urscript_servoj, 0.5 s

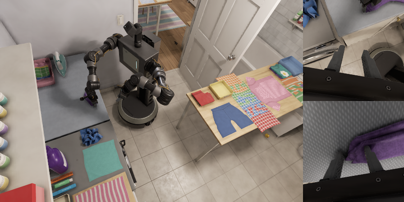R joints 102 -13 -127 60 -64 28 -6, 588 -1 856, -1 -7 -100, -15 -99 7, 45. L joints 117 53 -88 134 -71 8 122, 466 220 1070, 36 -35 -87, -80 -59 -9, 38. Torso joints 678. Base. Camera 924 897 2238, -45 -34 -83, -70 71 9
servoj([1.7746, -0.2273, -2.2108, 1.0487, -1.1215, 0.4933, -0.1094]) # right
rq_move(150) # right
servoj([2.0360, 0.9237, -1.5415, 2.3328, -1.2433, 0.1462, 2.1375]) # left
rq_move(166) # left
set_torso([0.678])
set_base([0.000, 0.000, 0.0000])

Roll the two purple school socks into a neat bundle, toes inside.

servoj([1.7710, -0.2289, -2.2193, 1.0450, -1.1258, 0.4960, -0.1144]) # right
rq_move(173) # right
servoj([2.0353, 0.9234, -1.5418, 2.3314, -1.2431, 0.1461, 2.1363]) # left
set_base([0.000, 0.000, -0.0004])
